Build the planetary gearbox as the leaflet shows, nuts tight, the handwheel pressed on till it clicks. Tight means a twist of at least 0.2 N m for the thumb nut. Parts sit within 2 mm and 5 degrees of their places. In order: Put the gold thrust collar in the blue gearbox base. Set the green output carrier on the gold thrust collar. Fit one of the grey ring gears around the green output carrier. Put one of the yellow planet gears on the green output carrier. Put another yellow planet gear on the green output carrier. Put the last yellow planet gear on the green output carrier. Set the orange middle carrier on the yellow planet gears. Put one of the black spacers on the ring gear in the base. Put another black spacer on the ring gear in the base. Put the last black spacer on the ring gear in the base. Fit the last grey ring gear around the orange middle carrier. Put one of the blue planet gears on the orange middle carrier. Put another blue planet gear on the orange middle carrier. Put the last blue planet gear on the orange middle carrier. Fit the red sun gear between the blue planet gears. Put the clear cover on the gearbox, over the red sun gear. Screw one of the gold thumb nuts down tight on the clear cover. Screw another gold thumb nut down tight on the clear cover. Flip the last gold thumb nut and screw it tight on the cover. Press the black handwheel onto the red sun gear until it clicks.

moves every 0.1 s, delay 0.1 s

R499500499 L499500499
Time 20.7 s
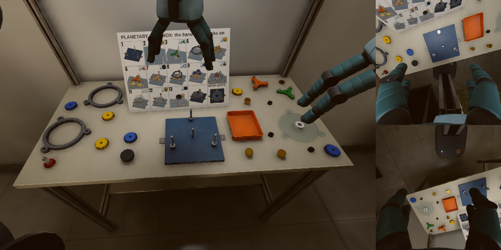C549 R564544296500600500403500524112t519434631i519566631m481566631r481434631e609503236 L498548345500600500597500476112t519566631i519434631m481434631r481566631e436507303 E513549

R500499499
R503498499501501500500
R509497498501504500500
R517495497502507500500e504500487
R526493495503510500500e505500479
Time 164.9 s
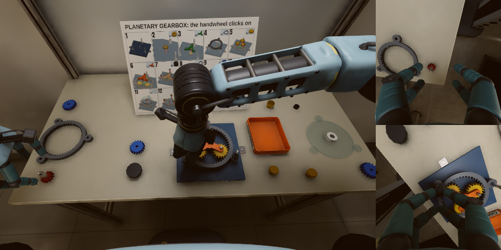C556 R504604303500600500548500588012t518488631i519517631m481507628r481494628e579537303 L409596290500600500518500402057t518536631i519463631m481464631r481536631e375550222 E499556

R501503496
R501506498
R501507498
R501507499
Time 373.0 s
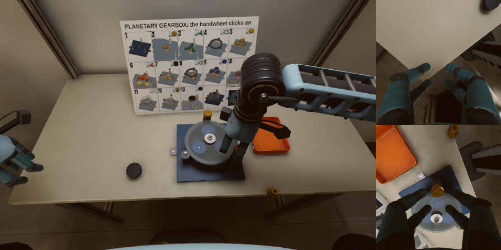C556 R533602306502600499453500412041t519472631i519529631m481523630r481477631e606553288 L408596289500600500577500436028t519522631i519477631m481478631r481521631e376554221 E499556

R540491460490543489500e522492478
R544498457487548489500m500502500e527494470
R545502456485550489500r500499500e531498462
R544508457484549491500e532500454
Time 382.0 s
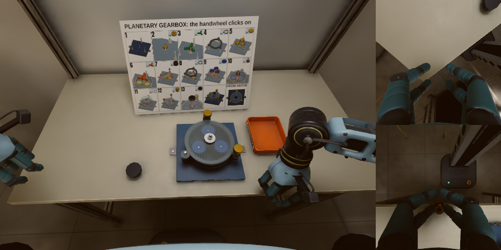C556 R561622278501593462400501498003t518489630i519508629m481516631r481487631e624554261 L408596290500600500577500436028t519522631i519477631m481478631r481521631e375554222 E499556

Rt500508496i500487494
Rt500504498i500492497m500483493r500516493
Rt500497501i500503501m500494498r500507498
Rt500495502i500506502m500497499r500504499
hold
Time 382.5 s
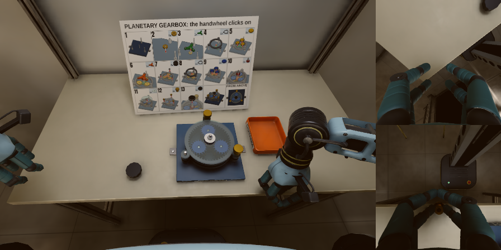C556 R561622278501593462400501498000t518491628i519504628m481515631r481487631e624554261 L408596290500600500577500436028t519522631i519477631m481478631r481521631e375554222 E499556

R501499503t500501500i500499500m500491497r500509497
R501499507t500509496i500488494m500482492r500518491
R502499515t500514494i500481490m500475488r500525487
R502498521i500483491
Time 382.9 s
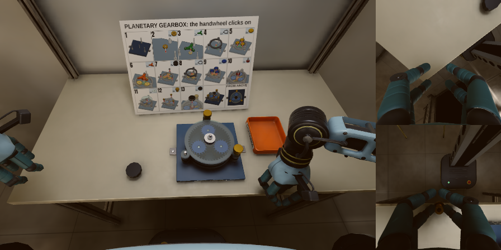C556 R561622279501593462400501498000t518491629i519506628m481516631r481487631e624554261 L408596290500600500577500436028t519522631i519477631m481478631r481521631e375554222 E499556

R503498527t500506497i500490495m500480491r500519491
R503498529t500499500i500500499m500490496r500510496
R503499526t500495502i500507502m500497499r500503499
R503499521t500495502m500496499
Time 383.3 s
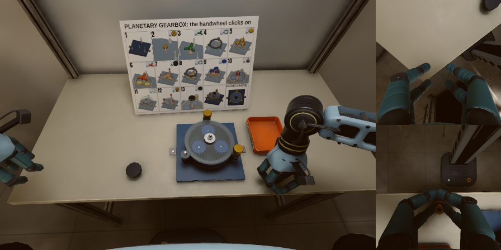C556 R562621287501593462400500498000t518492628i519504627m481515631r481488631e622555265 L408596290500600500577500436028t519522631i519477631m481478631r481521631e375554222 E499556

R502499514
Rt500505498i500493497m500486495r500514494
Rt500512494i500483491m500477489r500523488
Rt500514494i500481490m500475488r500525487
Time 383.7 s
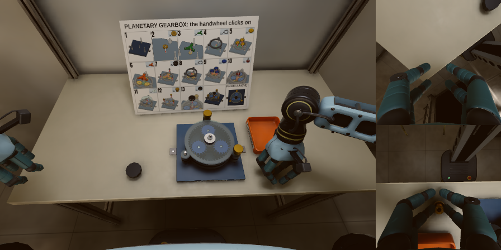C556 R563621293501593462400500498004t518488630i519509629m481516631r481487631e621555268 L408596290500600500577500436028t519522631i519477631m481478631r481521631e375554221 E499556

R500500500t500509495i500486492r500524487
Rt500502499i500496498m500485494r500515493
Rt500495501i500505502m500495498r500505498
Rt500494502i500507503m500496499r500503499
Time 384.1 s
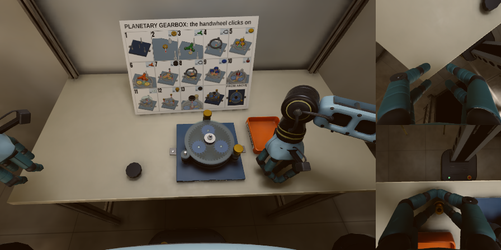C556 R562621293501593462400501498000t518492628i519504626m481515631r481488630e621555268 L408596290500600500577500436028t519522631i519477631m481478631r481521631e375554222 E499556

hold
Rt500502500i500499500m500490496r500510496
Rt500510496i500487494m500480491r500519491
R501499499t500514494i500481490m500475488r500525487
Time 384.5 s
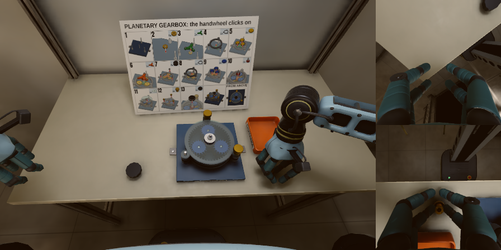C556 R562621293501593462400501498003t518488629i519508628m481516631r481487631e621555268 L408596290500600500577500436028t519522631i519477631m481478631r481521631e375554222 E499556

Rr500524487
Rt500504499i500493497m500483493r500517493
Rt500497501i500503501m500493497r500507497
Rt500494502i500507503m500497499r500503499
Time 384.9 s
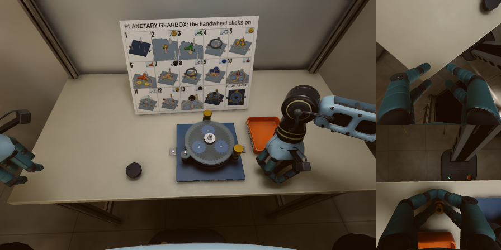C556 R563621293501593462400501498000t518492628i519504627m481515630r481488631e621555268 L408596290500600500577500436028t519522631i519477631m481478631r481521631e375554222 E499556

hold
Rt500498501i500503501m500494498r500506498
Rt500507498i500491496m500484494r500516493
Rt500514494i500481489m500475488r500524487
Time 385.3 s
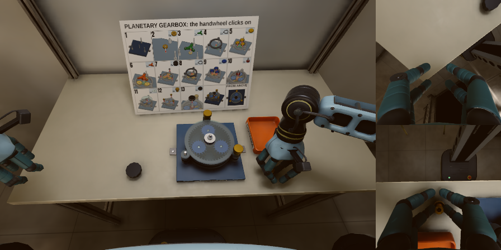C556 R563621293501593462400501498003t518488629i519508629m481516631r481487631e621555268 L408596290500600500577500436028t519522631i519477631m481478631r481521631e375554222 E499556

Rt500513494i500482490m500475488r500524487
Rt500508496i500488493m500477489r500522488
Rt500501500i500498499m500487495r500513495
Rt500494502i500507503m500497499r500503499
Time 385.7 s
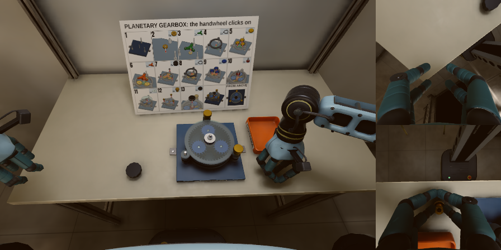C556 R563621293501593462400501498000t518492628i519503626m481515631r481488630e621555268 L408596290500600500577500436028t519522631i519477631m481478631r481521631e375554222 E499556

Ri500507503
hold
Rt500503499i500496499m500489496r500511496
Rt500511495i500485492m500479491r500520490
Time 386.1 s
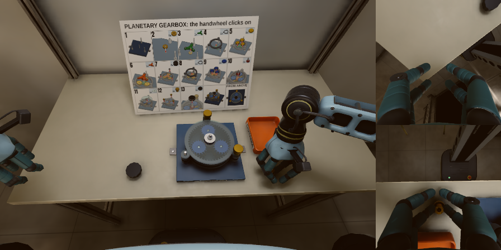C556 R563621293501593462400501498006t518487630i519509629m481516631r481487631e621555268 L408596290500600500577500436028t519522631i519477631m481478631r481521631e375554222 E499556

Rt500514494i500480489m500475488r500525487
Ri500485491
Rt500504498i500493496m500482492r500518491
Rt500498501i500503501m500492497r500508497
Rt500494502i500507503m500497499r500503499
hold
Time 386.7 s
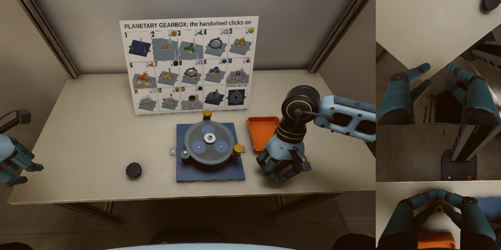C556 R563621293501593462400501498000t518491628i519505627m481516631r481488631e621555268 L408596290500600500577500436028t519522631i519477631m481478631r481521631e375554222 E499556

Rt500498501i500503501m500494498r500506498
Rt500507498i500491496m500484494r500516493
Rt500514494i500481490m500475488r500524487
Ri500482490r500524487 L501499499t500506500i500495499m500494500r500506500
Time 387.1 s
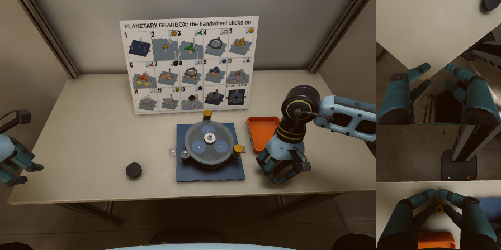C556 R563621293501593462400501498000t518491629i519505627m481515631r481488631e621555268 L408596290500600500577500436028t519522631i519477631m481478631r481521631e375554222 E499556

R500498499t500507497i500490495m500479491r500520490 L504498501499499499500
R500497500t500499500i500499500m500489496r500511496 L510495504498498498500i500496500
R501493501501499502500t500494502i500507503m500496499r500503499 L520491509496497496500
R502491503503499504500 L531487514494495494500
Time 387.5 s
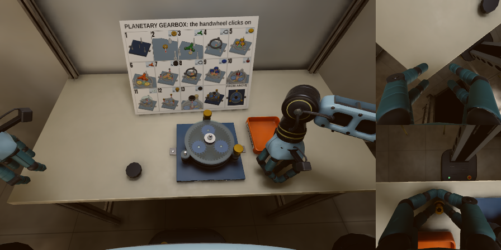C556 R563621293501593462400501498000t518491628i519504627m481515631r481488631e621555268 L409595290501600498578498437038t519527631i519473631m481473631r481527631e375553223 E499556

R504487504508497510500 L545483519491492492500
R505485505513496516500t500505498i500495497m500487494r500513494 L558481523488490490500
R506483506518495522500t500512495i500484491m500478489r500522489 L569480526486489488500
R507483508520495525500t500514494i500481489m500475487r500525487 L576480528485488486500e516462575
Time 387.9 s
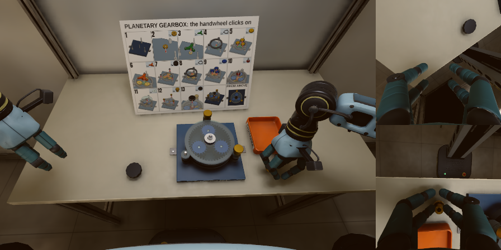C556 R563617295491595471401489494001t518489629i519507628m481515631r481487631e624553262 L424590297510599488582485444038t519528631i519473631m481472631r481527631e374546238 E499556

R507484510521494526500i500485492m500476488 L580482528485487486500
R507485511521494527500t500503499i500495498m500485494r500516493 L581484528485486485500
R507485512521494527500t500496502i500504502m500494498r500506498 L582486527485486485500
R507486514522494527500t500494502i500507503m500497499r500504499 L583488527485486485500
